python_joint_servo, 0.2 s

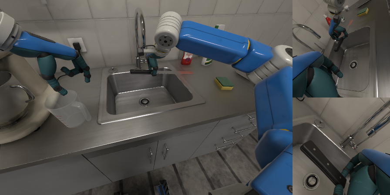R joints 84 64 -57 112 71 -87 65, 576 -134 1034, -1 0 -100, 100 2 -1, 8, tips 17 30 107, 18 62 109, 6 45 63. L joints 71 70 -20 126 101 -91 29, 418 130 1122, 0 0 -100, -69 72 0, 35, tips 15 -12 124, 15 -81 125, 7 -44 74. Torso joints 504. Base. Camera 135 -17 1300, 72 -15 -68, -20 -98 0
right.servo_j([1.461, 1.122, -0.990, 1.958, 1.238, -1.512, 1.126])
right.gripper.move(0.008)
right.move_thumb(0.017, 0.030, 0.107)
right.move_index(0.018, 0.062, 0.109)
right.move_middle(0.006, 0.045, 0.063)
left.servo_j([1.232, 1.219, -0.346, 2.201, 1.769, -1.590, 0.512])
left.gripper.move(0.035)
left.move_thumb(0.015, -0.012, 0.124)
left.move_index(0.015, -0.081, 0.125)
left.move_middle(0.007, -0.044, 0.074)
torso.move(0.504)
base.move(0.000, 0.000, 0.000)

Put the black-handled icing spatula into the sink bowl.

right.servo_j([1.457, 0.984, -1.046, 1.847, 1.144, -1.472, 1.126])
right.gripper.move(0.000)
right.move_thumb(0.018, 0.045, 0.098)
right.move_index(0.022, 0.044, 0.098)
left.servo_j([1.231, 1.219, -0.345, 2.202, 1.771, -1.589, 0.513])
left.gripper.move(0.036)
left.move_thumb(0.015, -0.013, 0.124)
left.move_index(0.015, -0.082, 0.125)
left.move_middle(0.007, -0.044, 0.073)
